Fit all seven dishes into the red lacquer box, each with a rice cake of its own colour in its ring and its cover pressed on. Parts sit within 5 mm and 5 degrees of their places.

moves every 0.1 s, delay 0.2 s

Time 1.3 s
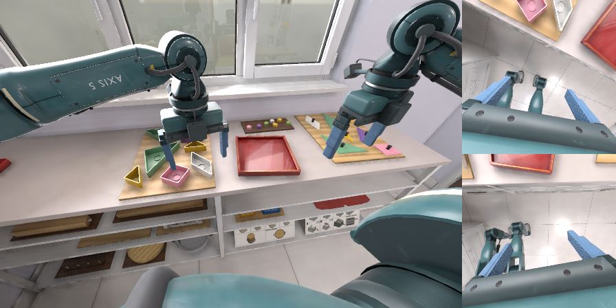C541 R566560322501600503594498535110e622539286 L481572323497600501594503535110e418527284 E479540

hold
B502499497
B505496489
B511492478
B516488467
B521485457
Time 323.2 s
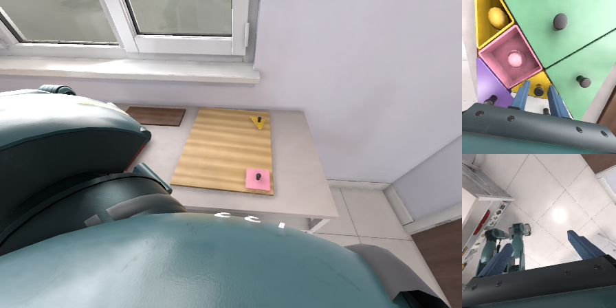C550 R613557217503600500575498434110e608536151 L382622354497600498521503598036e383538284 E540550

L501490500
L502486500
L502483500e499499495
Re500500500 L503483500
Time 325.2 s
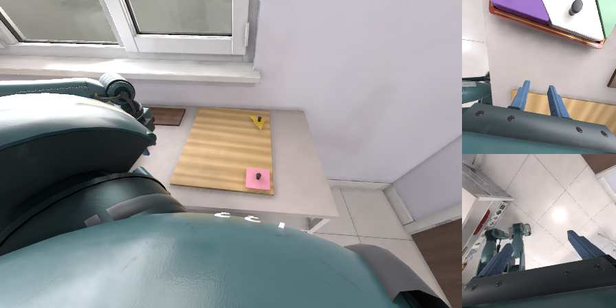C550 R613557217503600500575498434110e609536151 L434611345497600498518503598036e384535291 E540550

L542502493e513509532
L540501494500499500500
L539501495
L539502494
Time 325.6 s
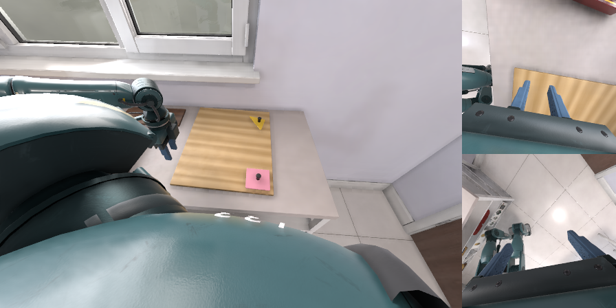C550 R613558217503600500575498434110e608535150 L455613341497600498517503599036e391538308 E540550

L540502494
L539501494500499500500
L540500493
L540500492500499499500
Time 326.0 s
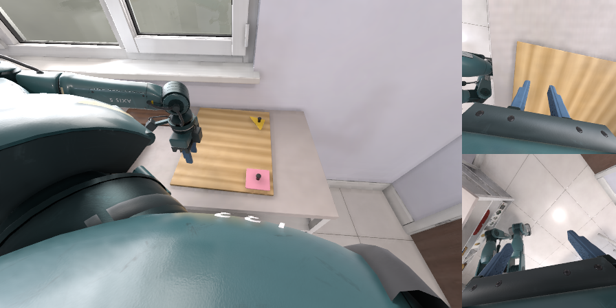C550 R613558217503600500575498434110e608535150 L470614338497600498516503599036e399540320 E540550

L542502491
L543502491500499500500
L542501492
L541500493
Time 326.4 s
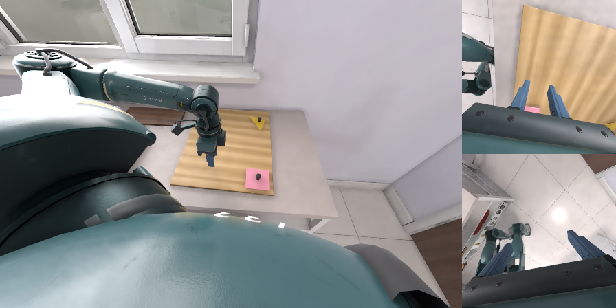C550 R613558217503600500575498434110e608535150 L490614334497600498515503599036e418544337 E540550

L540500493e542502518
Re501502501 L541501492500499499500e543502515
L536503492e539503511
Re501502501 L531506493e534505507
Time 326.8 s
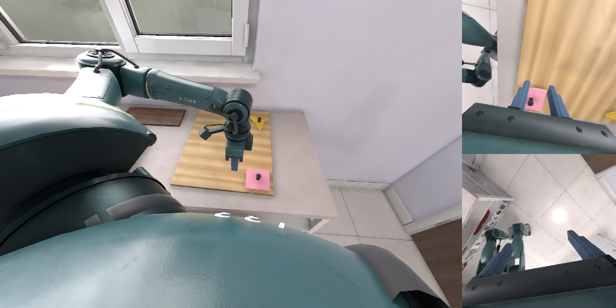C550 R613558217503600500575498434110e608536150 L509615331497600498514503599036e437546346 E540550

L521510496
L513515498
L510516498
L509515498
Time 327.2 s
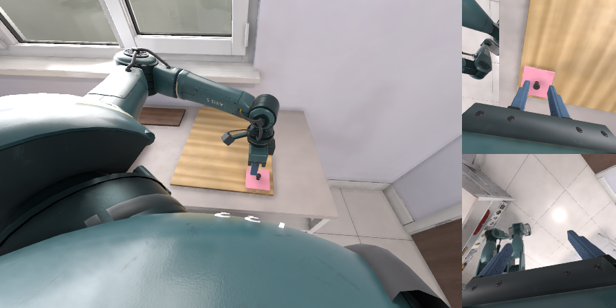C550 R613557217503600500575498434110e608536151 L520617329497600498513503599036e447547348 E540550

L507511499500500500500
L504507500
L502503499
L501502500
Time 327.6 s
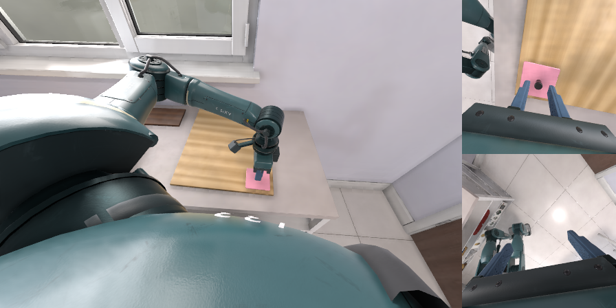C550 R613557217503600500575498434110e608536150 L524624328497600498513503599036e453551348 E540550

L500501500
hold
hold
hold
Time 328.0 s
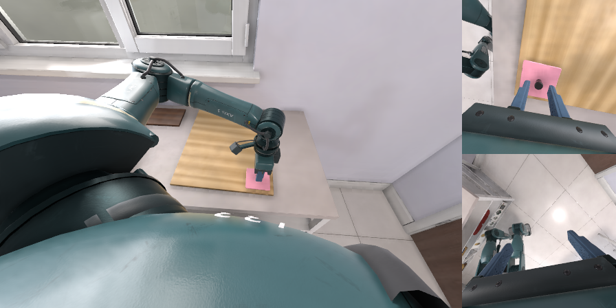C550 R613557217503600500575498434110e608536150 L524624328497600498513503599036e453551348 E540550

L500501500
L500503500
L500507500
L500509500
L500510500
L500509499
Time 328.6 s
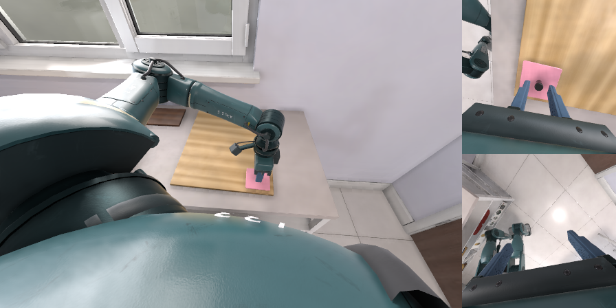C550 R613557217503600500575498434110e608536151 L524626328497600498513503599036e453552348 E540550

L501507499
L501504500
hold
hold
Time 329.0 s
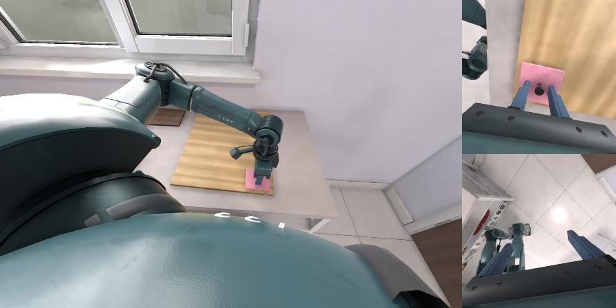C550 R613557217503600500575498434110e608536151 L524630328497600498513503599036e454554347 E540550

L500500500500500500464
hold
hold
hold
hold
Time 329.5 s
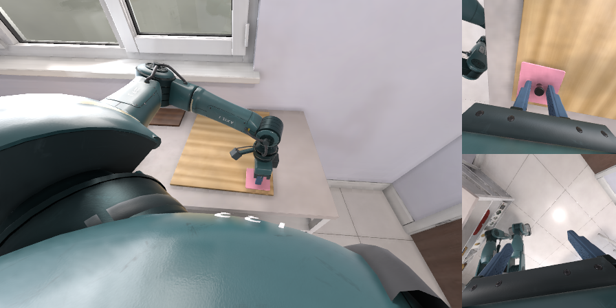C550 R613557217503600500575498434110e608536151 L524630328497600498513503599022e454554347 E540550

hold
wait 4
L500498500
L500496500
L499492500
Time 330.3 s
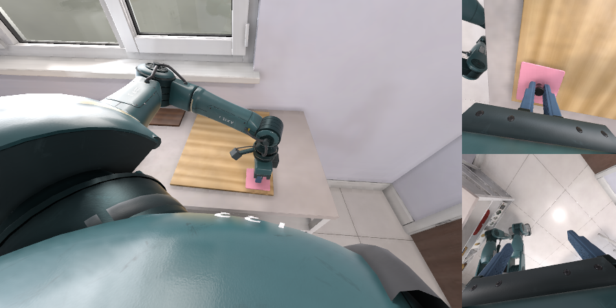C550 R613557217503600500575498434110e608536150 L524630328497600498513503599017e454554347 E540550

L498488500
L496484500
L493481500500501500500
L486483502500502500500
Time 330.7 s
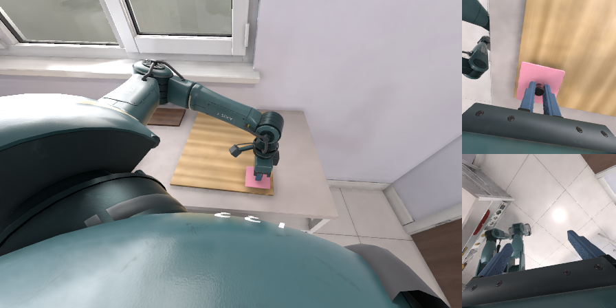C550 R613557217503600500575498434110e608536150 L524625328497600498513503599017e452552348 E540550

L479486503500503500500
L471489503499505500500
L465492503499506500500
L461493503500506501500
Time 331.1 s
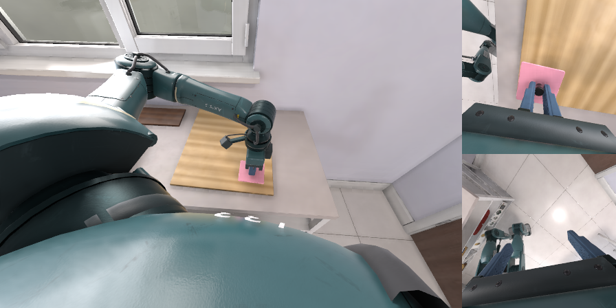C550 R613557217503600500575498434110e608536150 L515618329498600498518503598017e442548346 E540550

L459492502500506501500
L459492502500507500500
L459492503500507500500
L460492503500506501500
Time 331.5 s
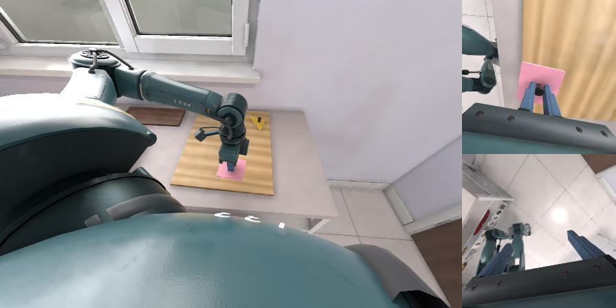C550 R613557217503600500575498434110e608536150 L497615330498600498528503596017e422545340 E540550

L462493502500506501500
L463494502500507500500
L461495503500507500500
L460495503500506501500
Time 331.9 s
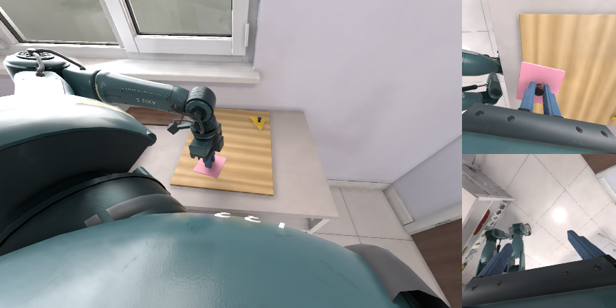C550 R613557217503600500575498434110e608536150 L480612331497600498537503593017e405541327 E540550

L460496503500506501500e470496461
Re500500500 L460498503500507500500e473497458
L461500504499507500500
L460501505500507501500
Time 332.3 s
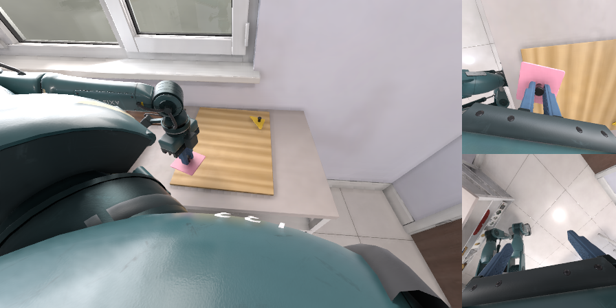C550 R613557217503600500575498434110e609536151 L462610332497600499547503588017e391538309 E540550

L459502504500506501500
L460499504500506500500
L461498505500507500500e490497464
Re500501500 L460498504500507500500
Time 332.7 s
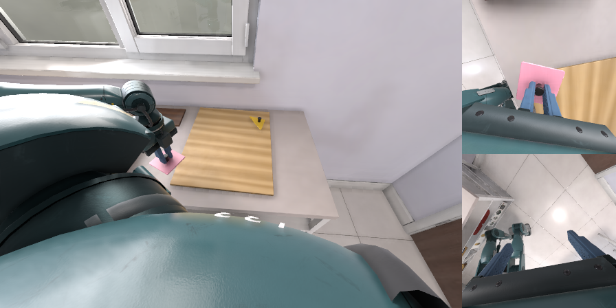C550 R613557217503600500575498434110e608536150 L444610334497600499555503584017e384535292 E540550

L460499503500507501500
L459501502500507501500e497495473
Re500500500 L460501503500507500500e498499475
L460499503500506500500e499498478
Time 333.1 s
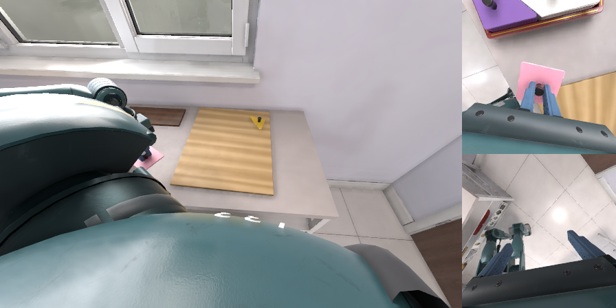C550 R613557217503600500575498434110e609536151 L426610335496600499564503577017e382533278 E540550

L459500502500506500500e500497482
L459501503500507501500e500499486
L461501505500507501500e500500491
L460501504500507500500e500500492
